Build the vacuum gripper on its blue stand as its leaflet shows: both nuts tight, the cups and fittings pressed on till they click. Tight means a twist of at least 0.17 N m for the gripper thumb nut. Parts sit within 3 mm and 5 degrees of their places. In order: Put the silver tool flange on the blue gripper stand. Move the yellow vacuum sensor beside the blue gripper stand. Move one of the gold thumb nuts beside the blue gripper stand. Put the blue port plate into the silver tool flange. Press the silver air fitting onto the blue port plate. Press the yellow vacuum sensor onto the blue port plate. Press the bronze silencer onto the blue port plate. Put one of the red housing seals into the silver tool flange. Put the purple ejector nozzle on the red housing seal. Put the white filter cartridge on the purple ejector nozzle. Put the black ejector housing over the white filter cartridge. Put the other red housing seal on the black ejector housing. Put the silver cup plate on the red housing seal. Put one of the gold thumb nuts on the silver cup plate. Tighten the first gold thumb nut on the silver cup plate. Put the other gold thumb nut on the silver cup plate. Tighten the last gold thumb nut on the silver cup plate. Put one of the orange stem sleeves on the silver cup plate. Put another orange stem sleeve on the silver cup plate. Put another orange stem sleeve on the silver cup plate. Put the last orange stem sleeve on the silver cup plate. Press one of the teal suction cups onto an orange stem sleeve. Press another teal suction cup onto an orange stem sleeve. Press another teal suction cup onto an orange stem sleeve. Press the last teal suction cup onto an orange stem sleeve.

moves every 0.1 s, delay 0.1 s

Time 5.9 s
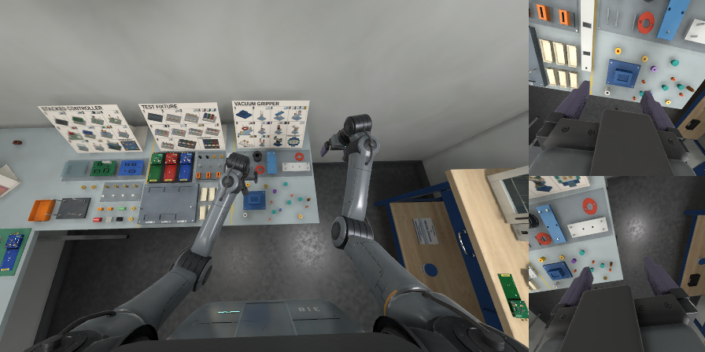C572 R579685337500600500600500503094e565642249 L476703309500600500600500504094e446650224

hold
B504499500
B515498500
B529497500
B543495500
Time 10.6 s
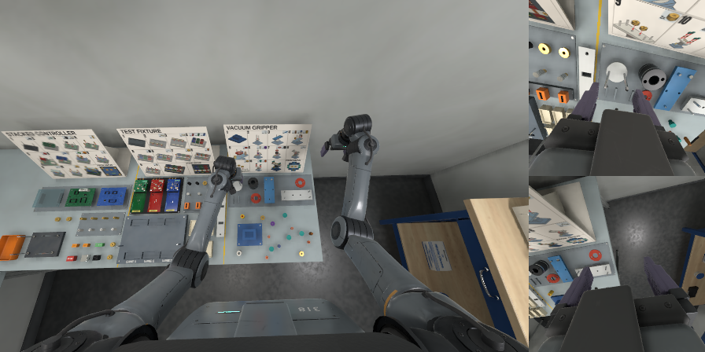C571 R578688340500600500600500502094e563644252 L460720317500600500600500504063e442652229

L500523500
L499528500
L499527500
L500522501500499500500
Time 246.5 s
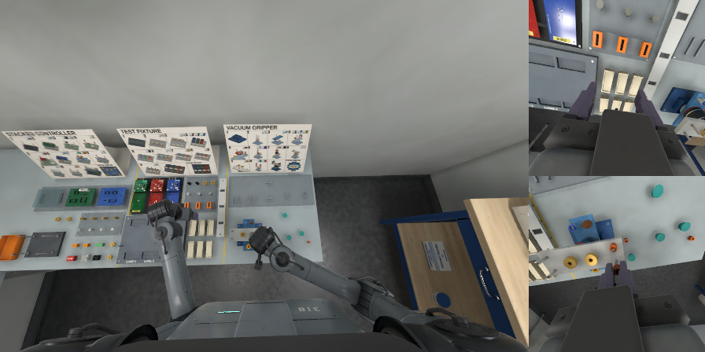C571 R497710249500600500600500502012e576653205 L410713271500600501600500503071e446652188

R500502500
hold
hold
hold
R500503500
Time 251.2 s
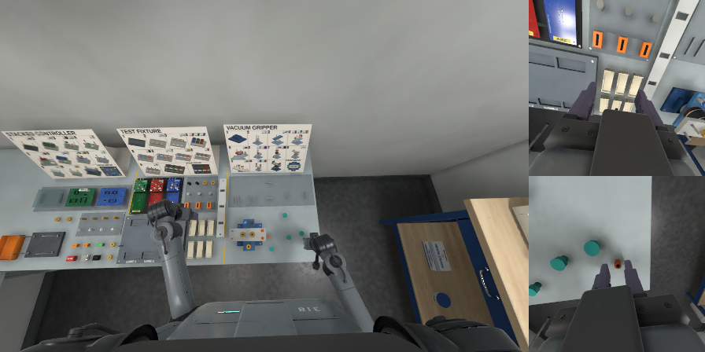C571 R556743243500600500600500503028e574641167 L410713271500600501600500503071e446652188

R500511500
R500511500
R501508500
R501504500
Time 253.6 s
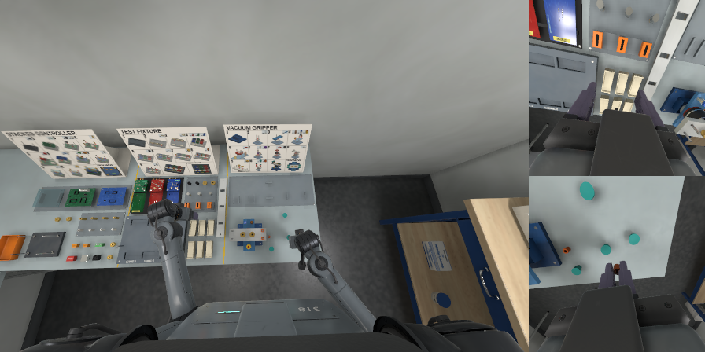C571 R532723247500600500599500510012e586645180 L410713271500600501600500503071e446652188

R454475506500496500500
R455476506499496500500
R453477506499496501500
R452477506500496501500
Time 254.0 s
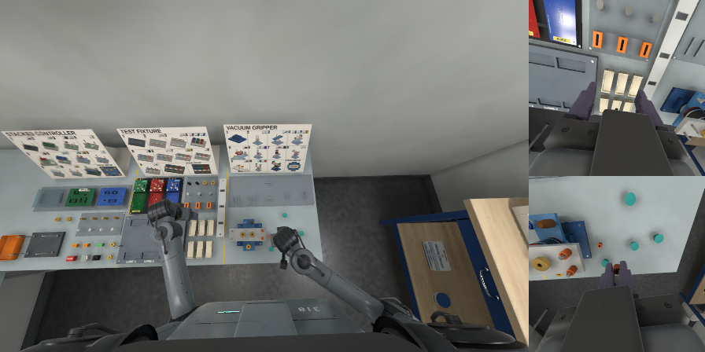C571 R512712250500600500599500515012e583651199 L410713271500600501600500503071e446652188

R453478506500497500500
R453479507499497500500
R451481506499496501500
R451483505500496501500
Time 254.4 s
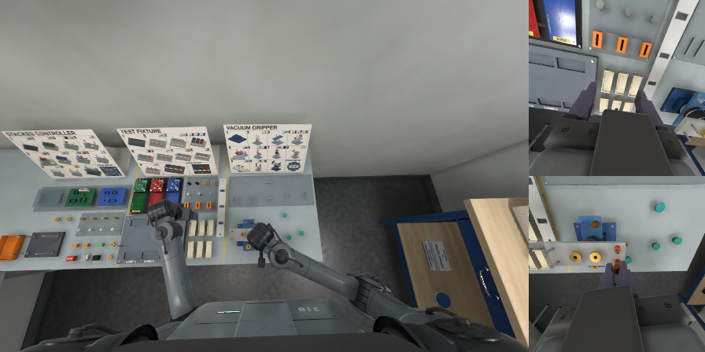C571 R488702253500600500598500522012e568654212 L410713271500600501600500503071e446652188

R452487507500496500500
R454492508500497500500
R460501506500497500500
R468510505
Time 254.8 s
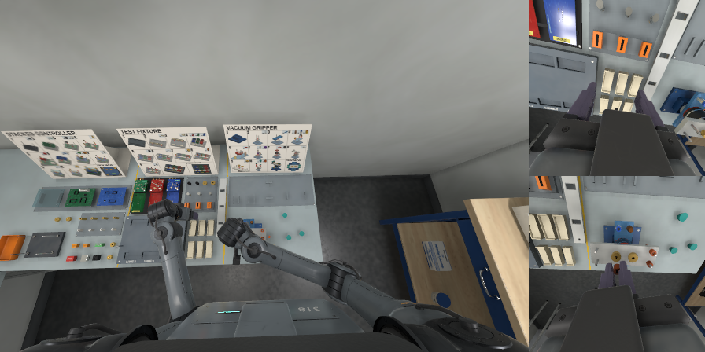C571 R468699256501600500596499527012e549653219 L409713271500600501600500503071e446652188

R481516503500498501500
R492519501
R499517500
R500512500
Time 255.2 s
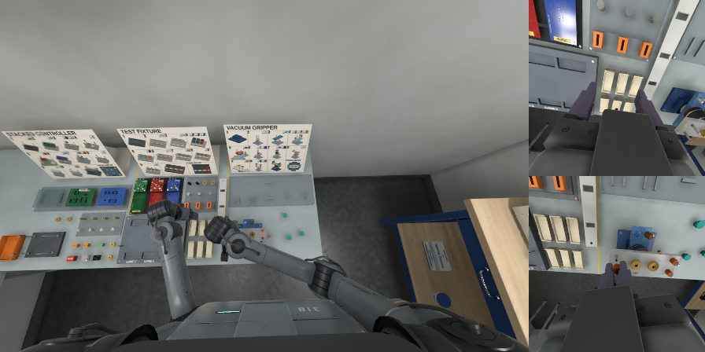C571 R462705256500600500596500528012e545653219 L410713271500600501600500503071e446652188

R500506500
hold
R500500500
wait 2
R500502500
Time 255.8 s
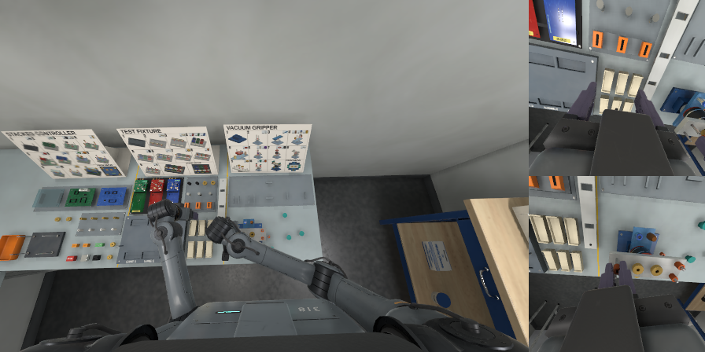C571 R462708256500600500596500528012e544653219 L410713271500600501600500503071e446652188

R500504500
R500504499
R500504499
R500504500
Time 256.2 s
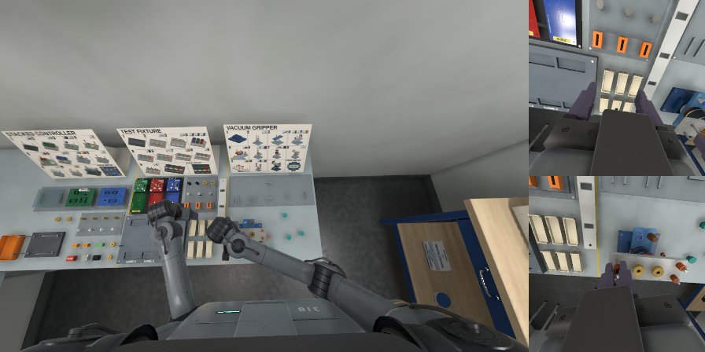C571 R462709256500600500596500528012e544653218 L410713271500600501600500503071e446652188

R499503500
R500502500
hold
hold
hold
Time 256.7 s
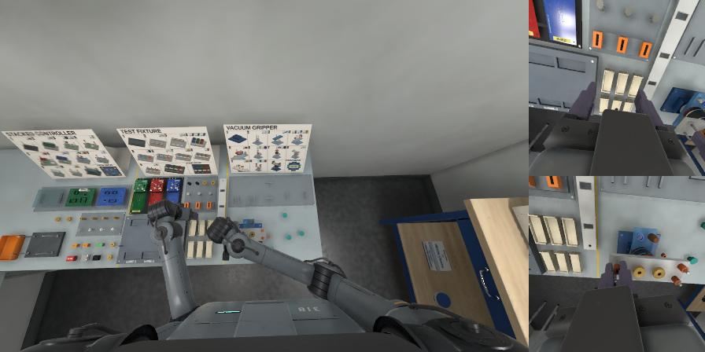C571 R462710256500600500596500528012e544653218 L410713271500600501600500503071e446652188

R499503500
R499506500
R500509499
R500510499
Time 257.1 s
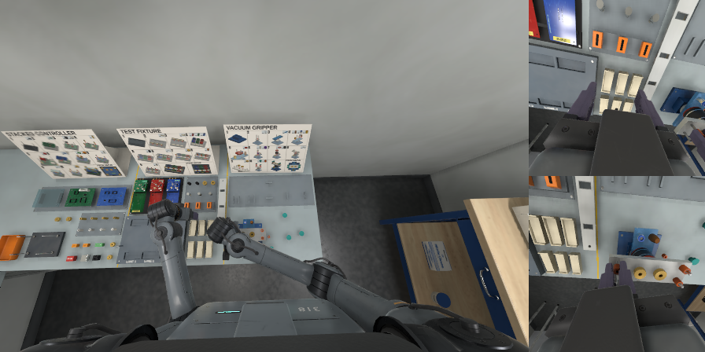C571 R462713256500600500596500528012e544653218 L410713271500600501600500503071e446652188

R500508499
R500506500
hold
hold
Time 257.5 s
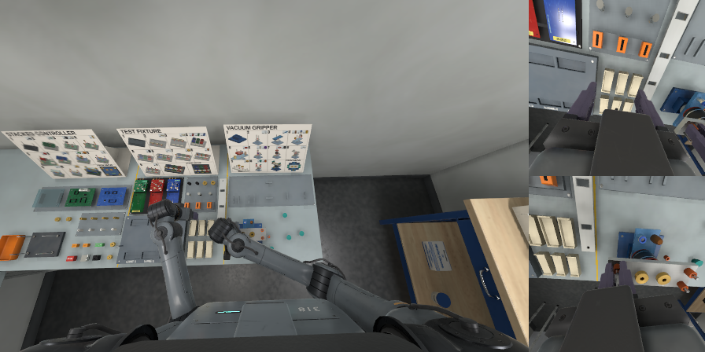C571 R462715256500600500596500528012e543653217 L410713271500600501600500503071e446652188

hold
R500500500500500500514
R500500500500500500513
hold
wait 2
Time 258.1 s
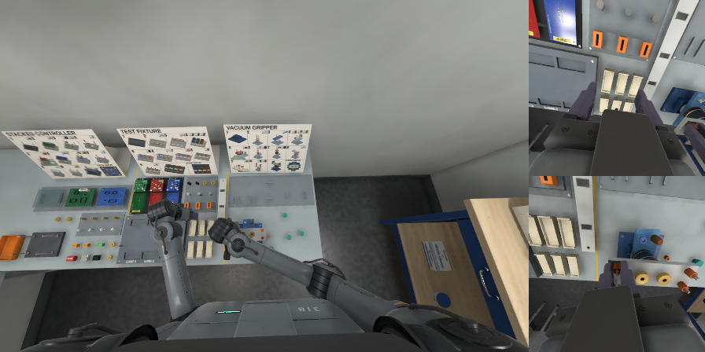C571 R462715256500600500596500528026e544653217 L410713271500600501600500503071e446652188

hold
R500495500
R500487501
R503481500501499500500
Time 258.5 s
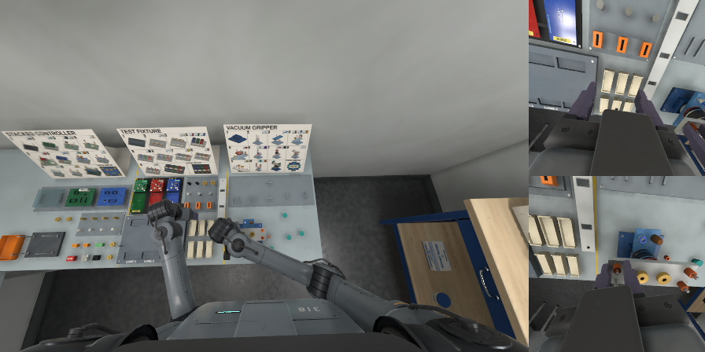C571 R462714256500600500596500528025e544653218 L410713271500600501600500503071e446652188

R509479498503498500500
R522483493505495501503
R537490486507492503500
R547496481509491504500
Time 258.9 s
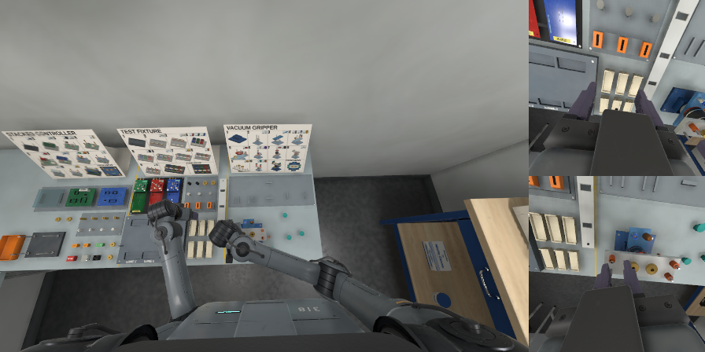C571 R471705253497600508594500535027e558654219 L409713272500600501600500503071e446652188

R549500481510490504500
R547504483510490505500
R546509485509490505500
R545515486509490505500
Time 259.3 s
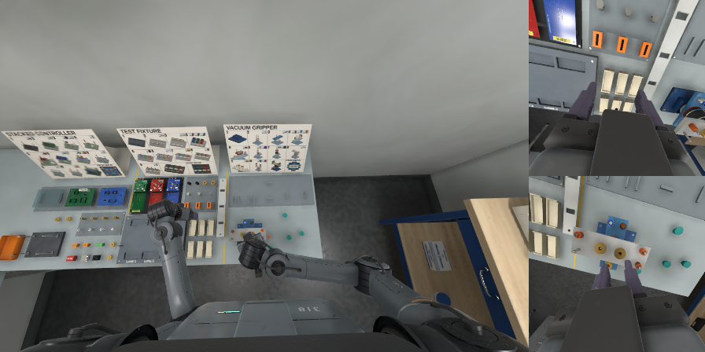C571 R489706246489597520588500548028e589648226 L410713271500600501600500503071e446652188

R544521487509490506500e546466545
R540528492508491506500e532472532
R531537495508491506500
R517543501508490506500
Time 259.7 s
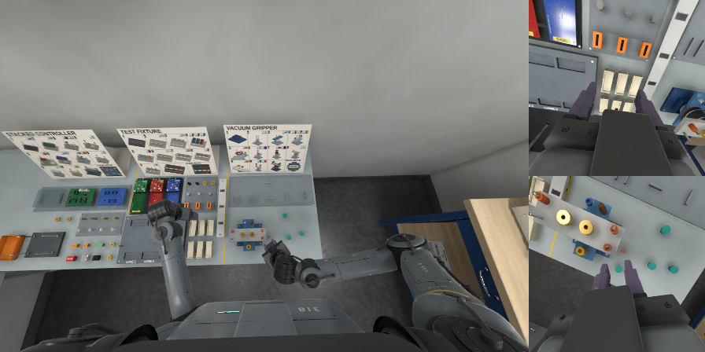C571 R508717242477592531580500560028e603637240 L410713272500600501600500503071e446652188

R503544509507491506500
R494540512506492506500
R490532512505493506500
R490522510504495504500e487506504
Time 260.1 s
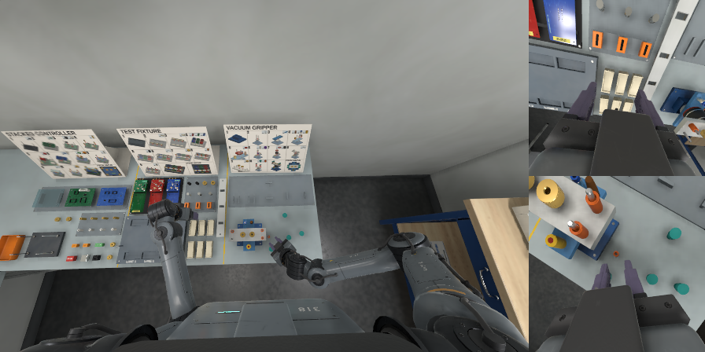C571 R508736246463585537571500571028e600639239 L410713271500600501600500503071e446652188

R492515507502497502500
R494509505
R498504502
R500501500
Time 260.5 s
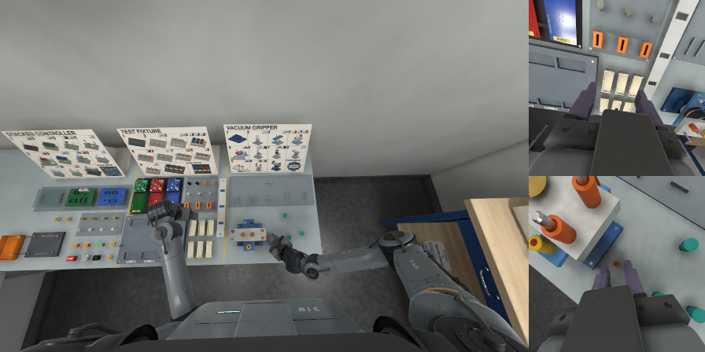C571 R505741248460584537569500573028e597641240 L410713271500600501600500503071e446652188

hold
hold
R497505503
R495510505
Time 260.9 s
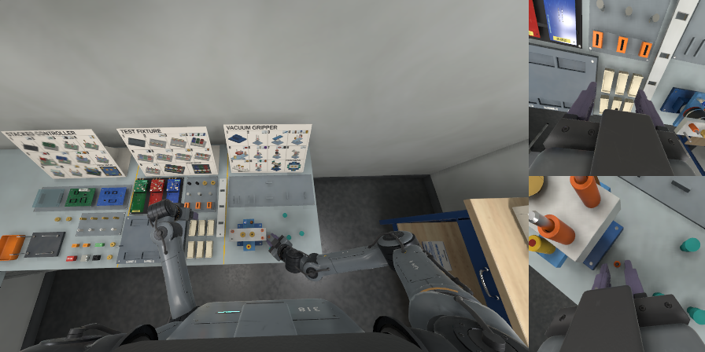C571 R505742249460584537569500573028e596641240 L410713271500600501600500503071e446652188

R494510505
R496509504
hold
hold
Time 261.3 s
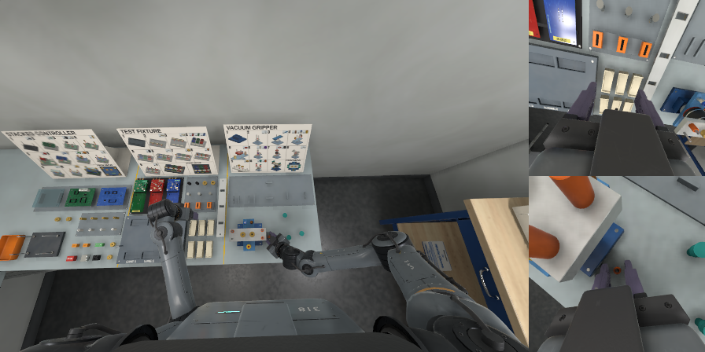C571 R503745251460584537569500573028e593643240 L410713271500600501600500503071e446652188

hold
R500500500500500500472
hold
hold
hold
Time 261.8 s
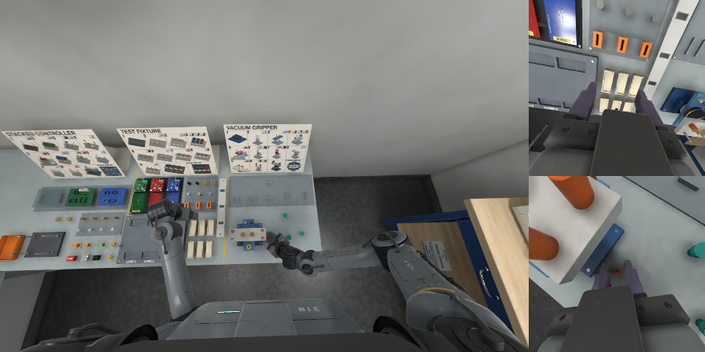C571 R503745251460584537569500573014e593643240 L410713271500600501600500503071e446652188

hold
hold
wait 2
R501498499
R502494498
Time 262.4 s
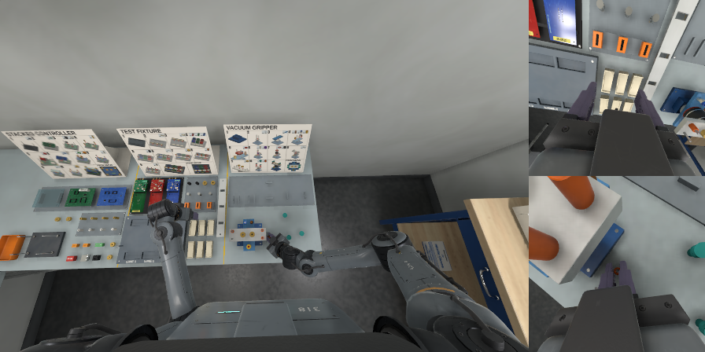C571 R503745250460584537569500573012e593642240 L410713271500600501600500503071e446652188

R504490497500499500500
R506486495500498500500
R507482492500496500500e513490506
R508479491500494500500e515488508
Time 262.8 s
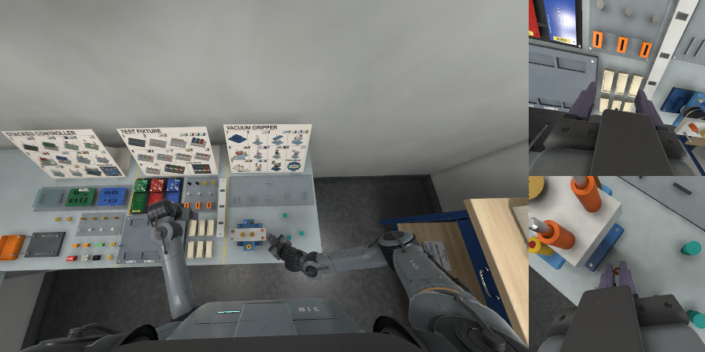C571 R506739248459584536566501575012e598639241 L410713271500600501600500503071e446652188

R507474490500492500500e518486508
R505469488500490500500
R501465488500489500500
R495462489500488500500
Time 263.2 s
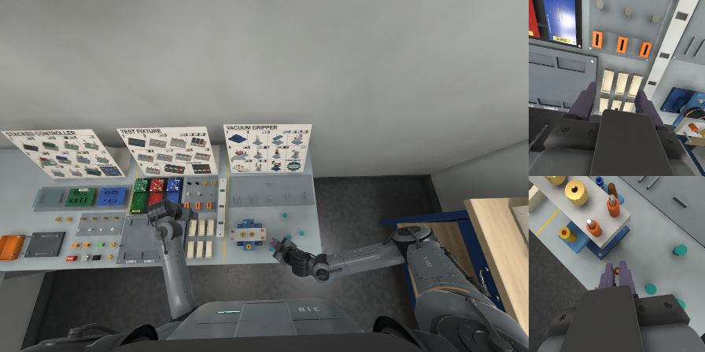C571 R508725243454584530555500584012e606633244 L410713271500600501600500503071e446652188

R483460492500486500500e506486516
R472461495500485500500e495490522
R463465499500485500500e485495524
R457470503500486500500e476499526
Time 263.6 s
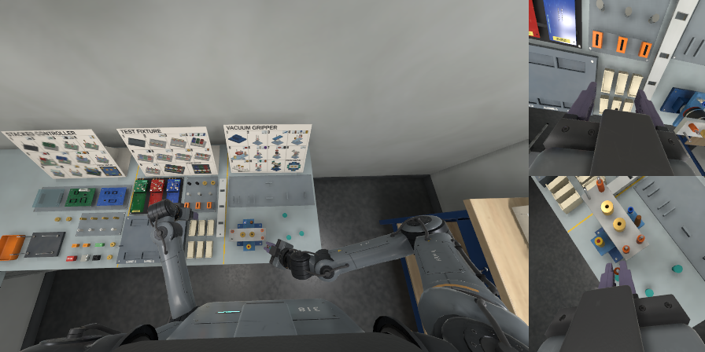C571 R496708240449584519535500594012e605629253 L410713271500600501600500503071e446652188

R453477506499485500500e467503526
R451483507499485500500e461505525
R453489509500486500500e457504522
R455493510500487500500e456503519
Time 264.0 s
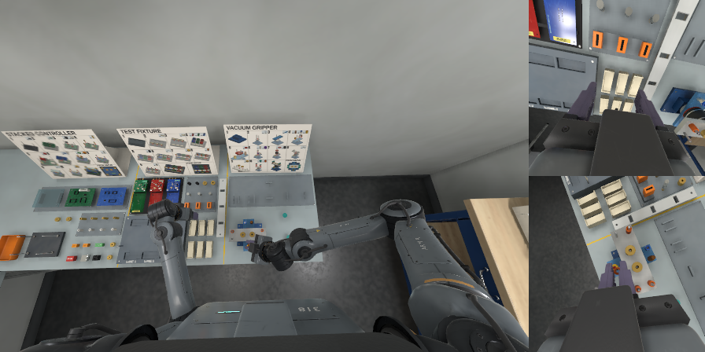C571 R473700244446584506511500599012e589630263 L410713271500600501600500503071e446652188

R461497509499489500500e460501516
R468501508499490500500
R478506506500493500500
R487511503500496500500
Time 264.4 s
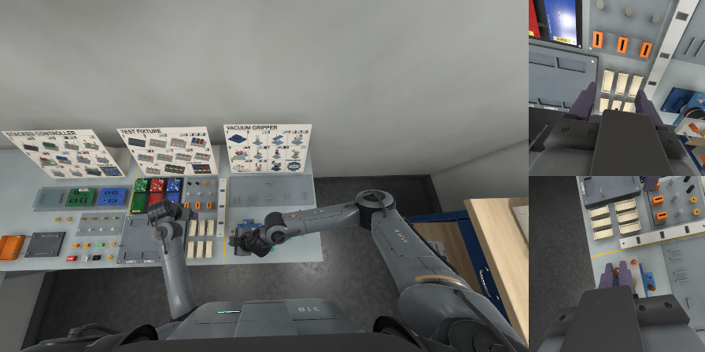C571 R460701247445584499499500600012e574631268 L410713272500600501600500503071e446652188

R495512501500498500500
R499510501
R501506501
R501502500
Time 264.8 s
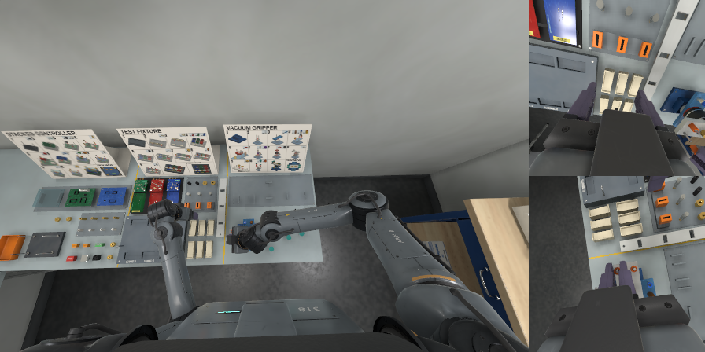C571 R460705248445584498497500600012e572631268 L410713271500600501600500503071e446652188

hold
hold
R500502500
R500504500
R501504500
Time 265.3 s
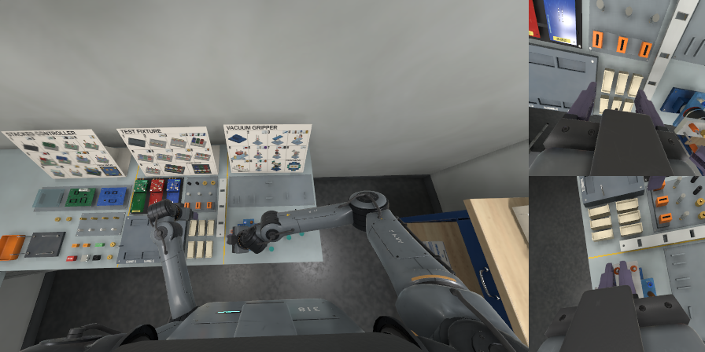C571 R460706247445584498497500600012e572632267 L410713271500600501600500503071e446652188

R501504501
R501504501
R500504500
hold
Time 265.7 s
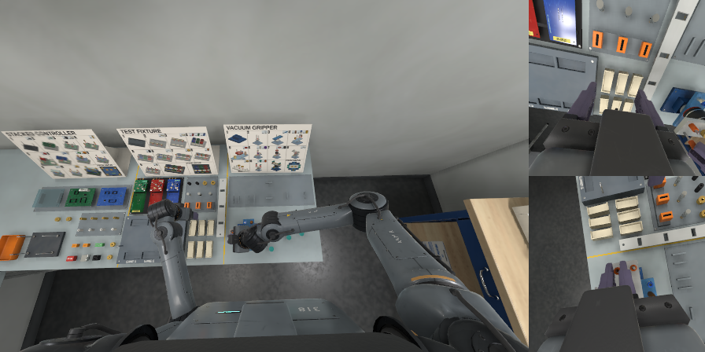C571 R460707248445584498497500600012e572632267 L410713271500600501600500503071e446652188

hold
hold
R500503500
R500507500
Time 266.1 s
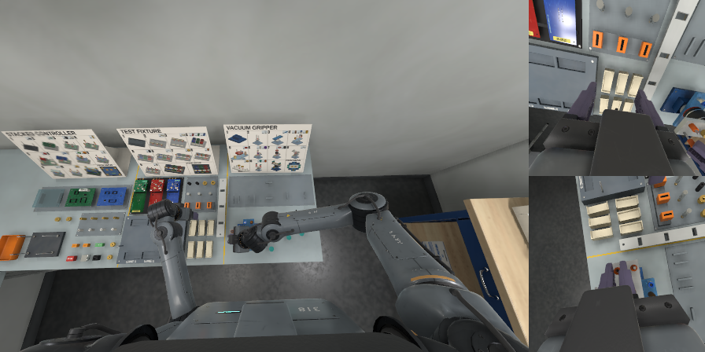C571 R460708248445584498497500600012e572632267 L410713271500600501600500503071e446652188

R500509500
R500510500
R500509500
R500506500
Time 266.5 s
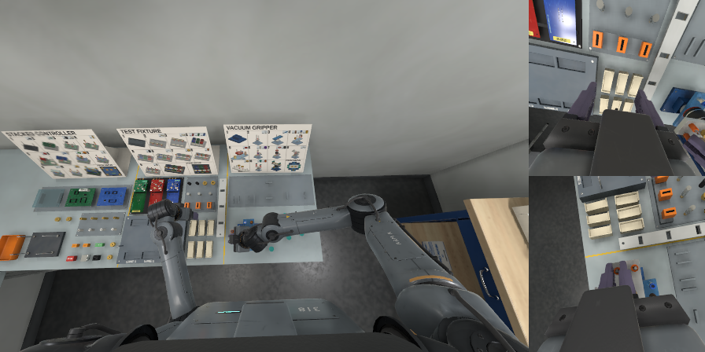C571 R460712248445584498497500600012e572634266 L410713271500600501600500503071e446652188

hold
hold
hold
R500500500500500500514
R500500500500500500507
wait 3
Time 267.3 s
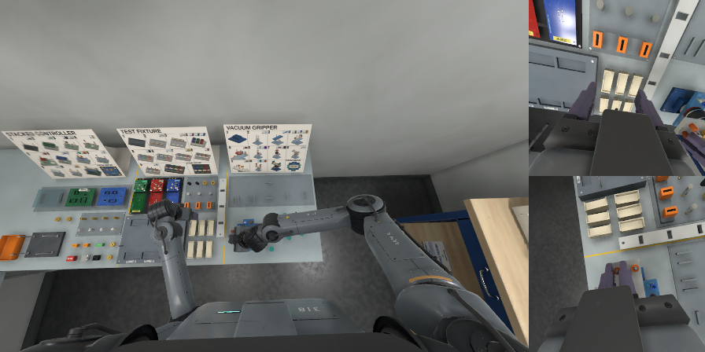C571 R460713248445584498497500600019e572634265 L410713271500600501600500503071e446652188

hold
R500496500
R500488500e501495506
R503481501500500499500
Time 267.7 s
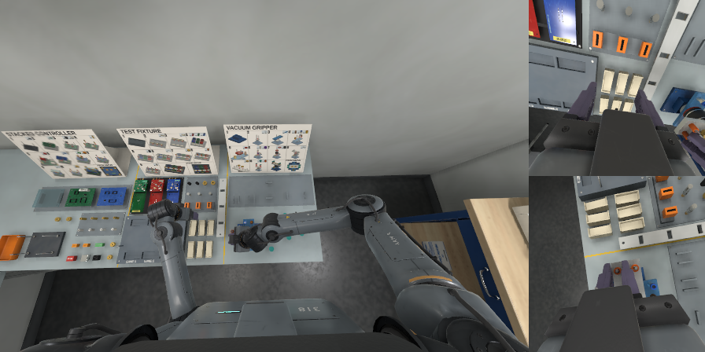C571 R460712248445584498497500600019e572633266 L410713271500600501600500503071e446652188

R507477503500500498500
R516477505500500495500
R529478509500500493500
R541480514500500492500e522481512
